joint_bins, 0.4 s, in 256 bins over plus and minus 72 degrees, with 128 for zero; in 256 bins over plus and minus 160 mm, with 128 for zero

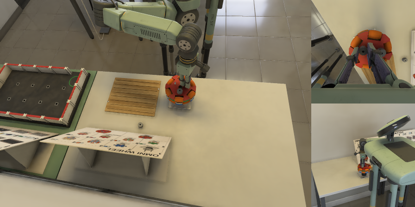R joints 65 108 -71 135 -64 89 5, 534 45 138, 0 0 -100, 93 -38 0, 22. Torso joints 613. Base. Camera 1018 71 838, -45 -18 -88, -17 98 -12

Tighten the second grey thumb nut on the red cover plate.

128 128 128 128 127 128 216 0 128 128 128 128
